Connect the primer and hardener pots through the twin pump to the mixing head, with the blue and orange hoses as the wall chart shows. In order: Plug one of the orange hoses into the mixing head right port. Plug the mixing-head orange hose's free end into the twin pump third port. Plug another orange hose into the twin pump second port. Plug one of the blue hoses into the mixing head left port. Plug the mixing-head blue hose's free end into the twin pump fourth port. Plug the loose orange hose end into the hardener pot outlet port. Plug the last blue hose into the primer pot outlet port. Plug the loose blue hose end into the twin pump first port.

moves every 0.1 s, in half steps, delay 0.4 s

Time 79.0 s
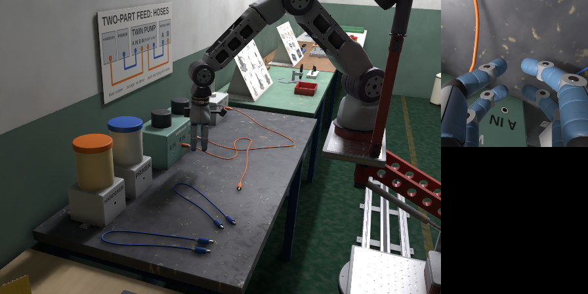C523 R487642576499600499521499402016t519484647i518516647m482516646r482484646e559520598

R507500446500460500500
R507502446500460500500
R508502447500462500500
R508502449500462500500
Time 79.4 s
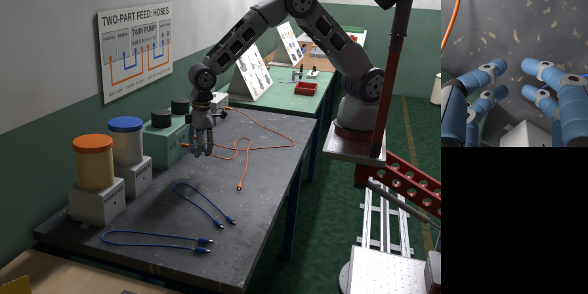C523 R489642566500600499547499412016t519484647i518516647m482516646r482484646e559522592

R508502449500460500500
R506502448498460499500
R508502447498460499500
R508502449500462500500
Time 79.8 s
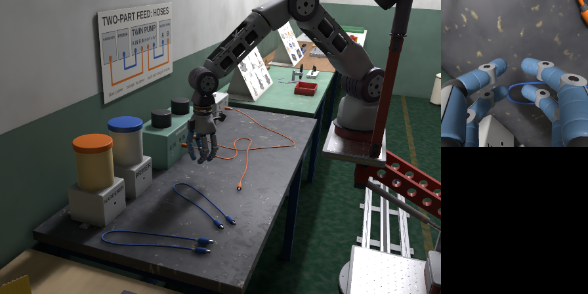C523 R491642555500600500570500428016t519484647i518516647m482516646r482484646e560524586

R508502449500462500500
R506500448500462500500
R508500449500460500500
R508502449500460500500
